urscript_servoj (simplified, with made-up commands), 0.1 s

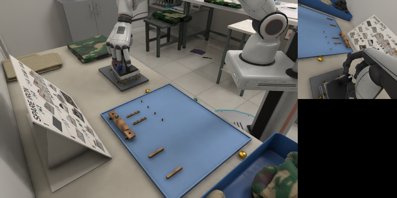R joints 2 43 73 20 77 -123, 720 109 100, 0 0 -100, 17 98 0, 2, tips 9 49 154, 39 81 155, 9 63 99, -14 59 88, -30 57 79. Torso joints 466. Base. Camera 537 955 551, 7 -79 -61, -100 -8 -2
servoj([0.0415, 0.7548, 1.2716, 0.3487, 1.3374, -2.1410])
rq_move(252)
set_thumb([0.009, 0.049, 0.154])
set_index([0.039, 0.081, 0.155])
set_middle([0.009, 0.063, 0.099])
set_ring([-0.014, 0.059, 0.088])
set_little([-0.030, 0.057, 0.079])
set_torso([0.466])
set_base([0.000, 0.000, 0.0000])

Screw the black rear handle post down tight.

rq_move(255)
set_thumb([0.016, 0.055, 0.153])
set_index([0.035, 0.075, 0.153])
